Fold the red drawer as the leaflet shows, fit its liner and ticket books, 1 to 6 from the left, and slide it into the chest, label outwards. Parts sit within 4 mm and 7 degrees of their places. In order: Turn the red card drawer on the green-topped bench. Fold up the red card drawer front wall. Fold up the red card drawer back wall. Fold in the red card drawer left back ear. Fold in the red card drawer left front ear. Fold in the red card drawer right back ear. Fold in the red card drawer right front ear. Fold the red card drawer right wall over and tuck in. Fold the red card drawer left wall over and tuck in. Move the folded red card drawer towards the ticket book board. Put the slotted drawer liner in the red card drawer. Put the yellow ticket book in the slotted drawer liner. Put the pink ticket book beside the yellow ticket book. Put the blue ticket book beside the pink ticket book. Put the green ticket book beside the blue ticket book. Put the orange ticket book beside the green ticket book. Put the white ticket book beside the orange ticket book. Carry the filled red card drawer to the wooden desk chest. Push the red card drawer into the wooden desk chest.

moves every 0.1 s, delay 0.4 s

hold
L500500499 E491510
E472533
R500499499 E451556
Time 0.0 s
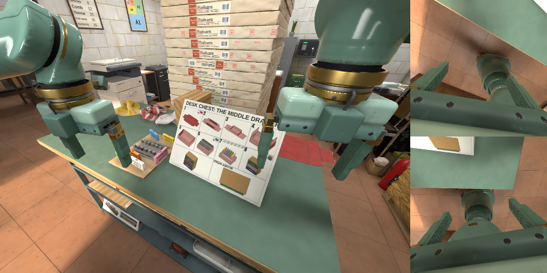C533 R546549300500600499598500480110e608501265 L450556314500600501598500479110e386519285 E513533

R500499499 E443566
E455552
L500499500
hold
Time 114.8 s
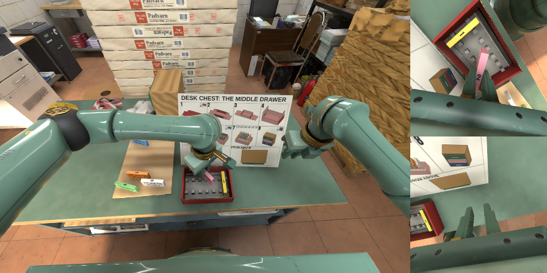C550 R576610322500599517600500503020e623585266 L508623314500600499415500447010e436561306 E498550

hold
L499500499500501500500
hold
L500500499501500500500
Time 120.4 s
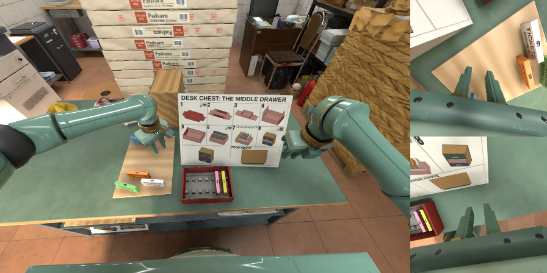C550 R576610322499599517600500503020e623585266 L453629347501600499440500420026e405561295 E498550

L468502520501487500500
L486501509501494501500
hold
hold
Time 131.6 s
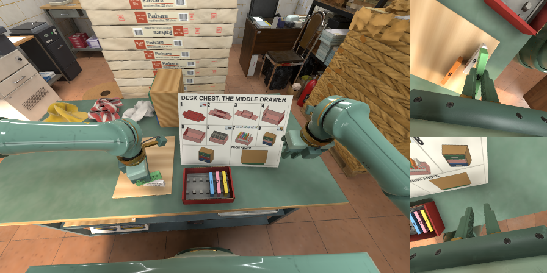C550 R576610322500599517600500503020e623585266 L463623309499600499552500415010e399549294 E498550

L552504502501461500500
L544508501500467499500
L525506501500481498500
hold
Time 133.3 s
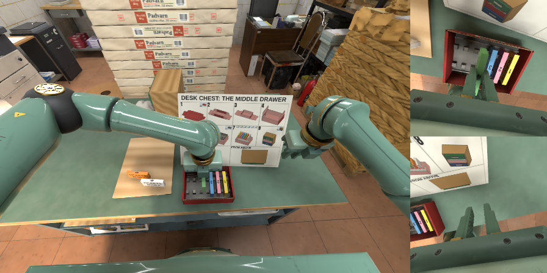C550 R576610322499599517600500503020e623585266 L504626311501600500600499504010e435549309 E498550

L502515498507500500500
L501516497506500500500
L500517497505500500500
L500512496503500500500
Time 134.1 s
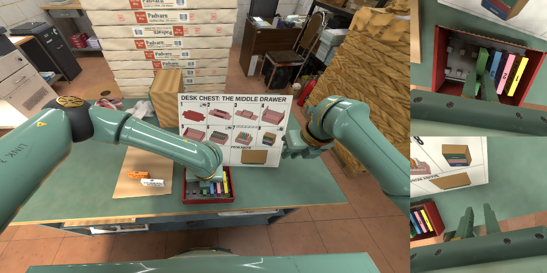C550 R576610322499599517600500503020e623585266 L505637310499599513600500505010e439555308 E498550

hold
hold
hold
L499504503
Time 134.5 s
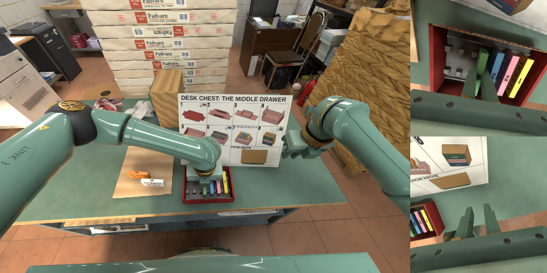C550 R576610322499599517600500503020e623585266 L505639310500600498600500504010e438557308 E498550

L499503504
L499504504
L499505503
hold
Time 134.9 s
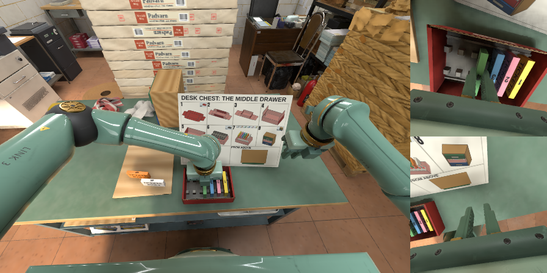C550 R576610322499599517600500503020e623585266 L505639310500600498600500504010e438558308 E498550

L499505502
hold
hold
L499503502503500500500
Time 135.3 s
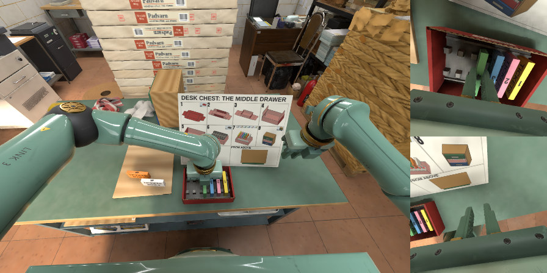C550 R576610322499599517600500503020e623585266 L505640311500600498600500504010e438558308 E498550

L499501502504500500500
L499500503505500500500
L499500503505500500500
L499502502
L500503500
L500503500
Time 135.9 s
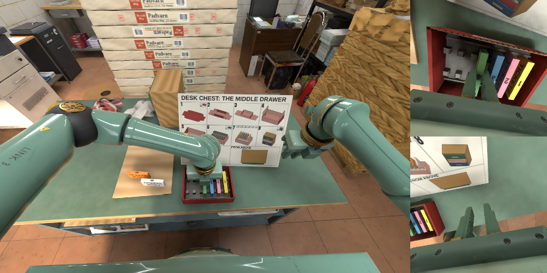C550 R576610322499599517600500503020e623585266 L505639311500600501600500504010e438557308 E498550

L500504500
hold
hold
L500500500500500500500
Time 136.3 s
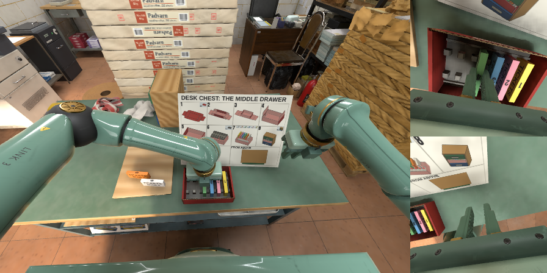C550 R576610322499599517600500503020e623585266 L505640312500600505600500504010e438558308 E498550

hold
hold
hold
hold
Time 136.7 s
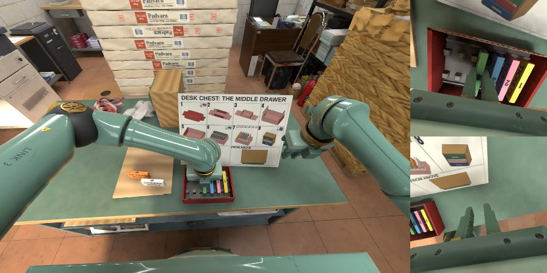C550 R576610322499599517600500503020e623585266 L505640312500600505600500504010e438558308 E498550

hold
hold
hold
L500500500500500500515
L500500500500500500506
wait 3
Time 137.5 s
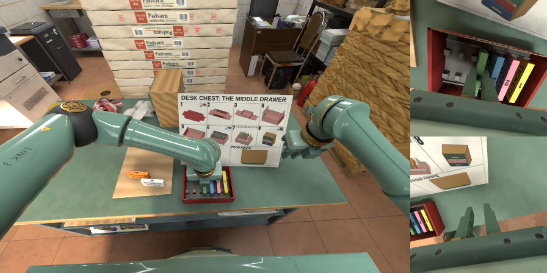C550 R576610322499599517600500503020e623585266 L505640312500600505600500504026e438558308 E498550

L500494499499500500500
L500485499
L492477501500506500500
L480473502499514500505
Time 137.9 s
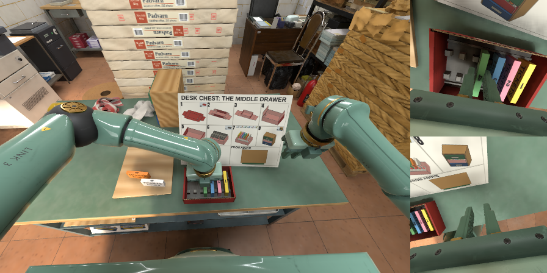C550 R576610322499599517600500503020e623585266 L505640312500600505600500504016e438558308 E498550

L466479504499525500500
L453490506499535501503
L446498507499540501500
L443501507499542501500
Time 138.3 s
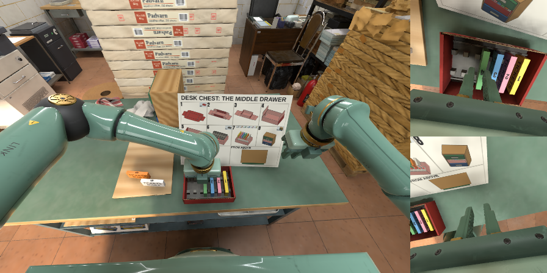C550 R576610322499599517600500503020e623585266 L501631312500600504600500494021e433551308 E498550

L443501507499542501500
L443500507499542501500
L444500507499542502500
L444501507500542502500
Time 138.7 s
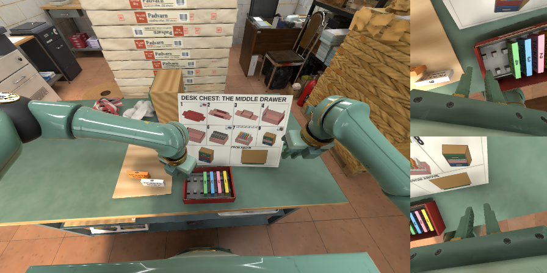C550 R576610322499599517600500503020e623585266 L479629315501600503580500441024e411550301 E498550

L446502507500539502500
L452503506500535501500
L467503504500525501500
L486501501500511501500
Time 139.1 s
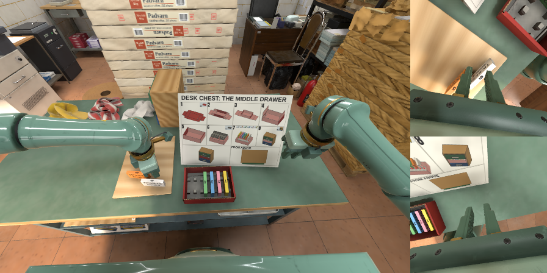C550 R576610322499599517600500503020e623585266 L454629318501600501529500404024e392550288 E498550

hold
hold
L500500500
hold
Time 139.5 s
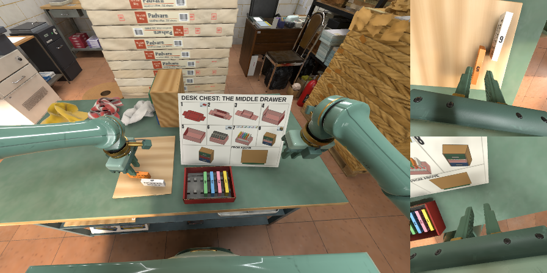C550 R576610322499599517600500503020e623585266 L440630320500600500493500400024e385550280 E498550

L500502500
L500512499
L500521499
L500521499
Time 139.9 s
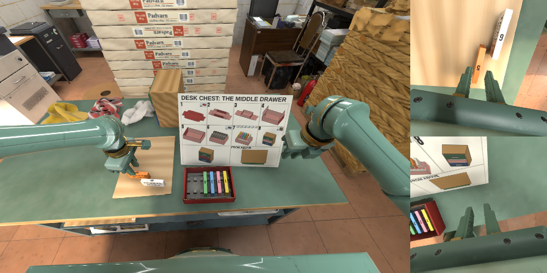C550 R576610322499599517600500503020e623585266 L439630320500600500493500400024e385550280 E498550

L499515500
L500506499
hold
hold
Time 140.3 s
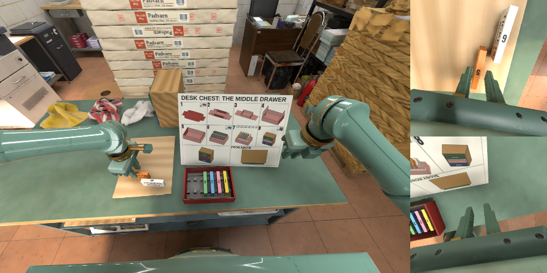C550 R576610322499599517600500503020e623585266 L439637320500600500493500400024e386554280 E498550

L500500500500500500475
hold
hold
hold
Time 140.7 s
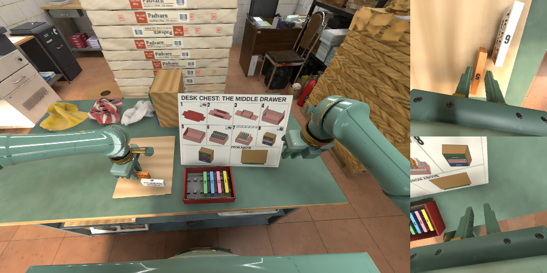C550 R576610322499599517600500503020e623585266 L439639320500600500493500400024e386554280 E498550

hold
hold
hold
hold
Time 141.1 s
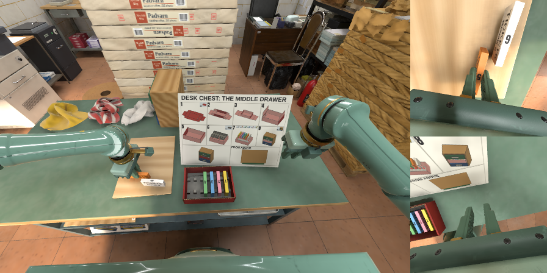C550 R576610322499599517600500503020e623585266 L439639320500600500493500400010e386554280 E498550

L501499500
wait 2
L500496499
L500477499500499500500
L504459499500496500500
L520462497500484500500
L538475494500470500500
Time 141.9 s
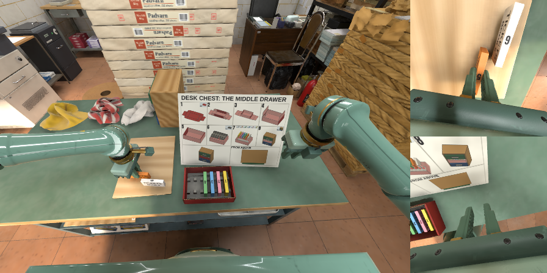C550 R576610322499599517600500503020e623585266 L440639320500600500493500400010e386554280 E498550

L551488492499459500500
L558496490499453500500
L560499489500451500500
L560499489500451500500e549493533
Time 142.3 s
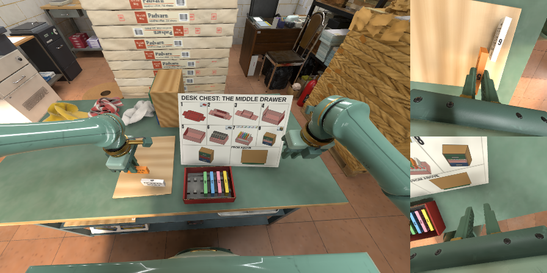C550 R576610322500599517600500503020e623585266 L446625319500600501510501401010e388547284 E498550

L560499490500451499500e552492529
L559500490500452499500
L553504491500456499500
L543507492500464499500
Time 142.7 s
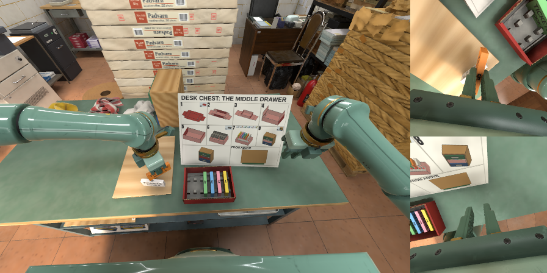C550 R576610322500599517600500503020e623585266 L471623315499600500572501431010e407545300 E498550

L524505495500479499500
L508502498
L500500500
hold
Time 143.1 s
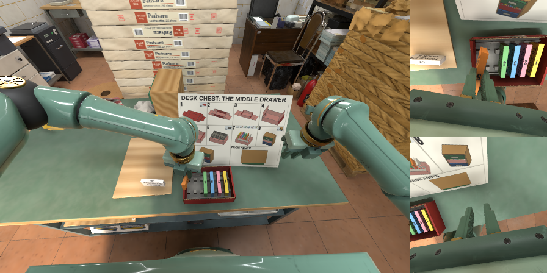C550 R576611322500599517600500503020e623585266 L495625311499600500600501492010e430544308 E498550

hold
hold
L500506500503500500500
L501513501506500500500
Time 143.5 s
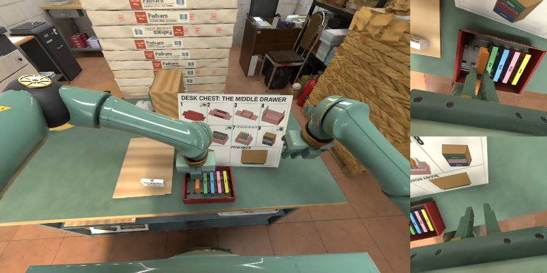C550 R576610322500599517600500503020e623585266 L499626310500600500600500504010e432544309 E498550

L502516501507500500500
L502516500507500500500
L501513499505500500500
L500511499503500500500
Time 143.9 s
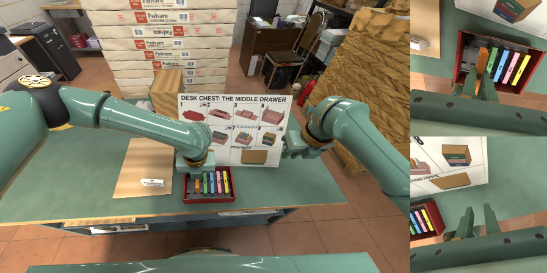C550 R576610322499599517600500503020e623585266 L499628310500600503600500504010e432546309 E498550

L499511499502500500500
L500510499502500500500
L500507497502500500500
L500505495500500500500
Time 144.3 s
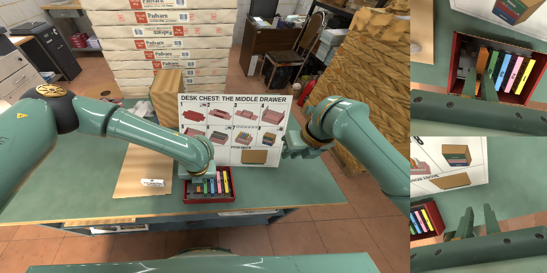C550 R576610322499599517600500503020e623585266 L500634311499599511600500504010e434550309 E498550

L500506499493500500500
L500507503486500500500
L500505503489500499500
L500502502
